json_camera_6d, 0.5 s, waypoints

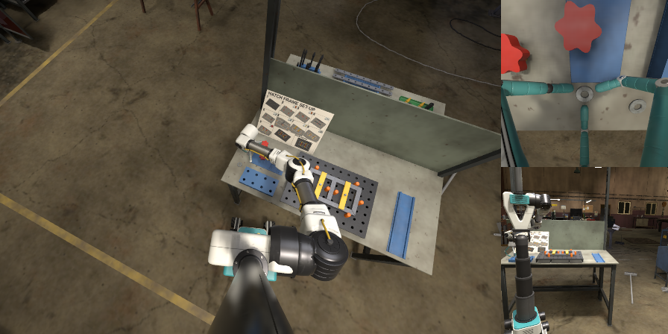R -5 -84 1362, 0 36 93, -82 53 -21, 42, tips 0 -27 168, 24 14 168, -24 14 167. Base. Camera 2042, 0 -36 -93
{"arm": {"position": [-0.005, -0.084, 1.362], "rotation": [0.572, 0.765, -0.295, -0.820, 0.534, -0.206], "gripper": 0.042, "thumb": [0.000, -0.027, 0.168], "index": [0.024, 0.014, 0.168], "middle": [-0.024, 0.014, 0.167]}, "base": [0.000, 0.000, 0.000]}

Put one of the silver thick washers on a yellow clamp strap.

{"arm": {"position": [-0.005, -0.083, 1.364], "rotation": [0.572, 0.765, -0.294, -0.820, 0.534, -0.206], "gripper": 0.038, "thumb": [0.000, -0.024, 0.168], "index": [0.021, 0.012, 0.168], "middle": [-0.021, 0.012, 0.168]}, "base": [0.000, 0.000, 0.000]}
